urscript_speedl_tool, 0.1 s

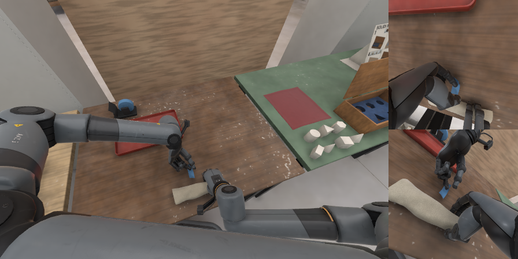R 63 664 184, 0 100 0, -24 0 97, 40, tips 17 17 124, 26 74 125, 6 74 124, -13 41 65. L -18 643 254, 67 53 -52, 59 -80 -5, 10, tips 17 -28 124, 25 -65 125, 6 -44 75, -13 -40 66. Base. Head 6 54. Camera 683, 0 81 58, 100 0 0

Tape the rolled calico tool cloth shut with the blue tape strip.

speedl(in_tool([0.000, 0.000, 0.000, 0.00, 0.00, 0.00]), a=5) # right
rq_move(188) # right
set_thumb([0.003, 0.018, -0.008]) # right
set_index([-0.001, -0.010, -0.009]) # right
set_middle([0.000, 0.000, 0.000]) # right
set_ring([0.000, 0.001, -0.015]) # right
speedl(in_tool([0.000, 0.000, 0.000, 0.00, 0.00, 0.00]), a=5) # left
rq_move(228) # left
set_thumb([0.000, 0.000, 0.000]) # left
set_index([0.000, 0.000, 0.000]) # left
set_middle([0.000, 0.000, 0.000]) # left
set_ring([0.000, 0.000, 0.000]) # left
set_base([0.000, 0.000, 0.00])
set_head([0.00, 0.00])
